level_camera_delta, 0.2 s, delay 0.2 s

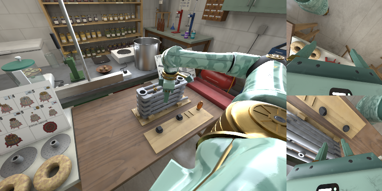R 118 380 434, 0 100 0, -18 0 -98, 44. L -435 291 -219, 1 100 0, -69 1 -73, 110. Base. Head -46 40. Camera 580, 0 65 76, 100 0 0

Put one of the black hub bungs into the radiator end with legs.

R479544435499428500500 L500500500 B500500500
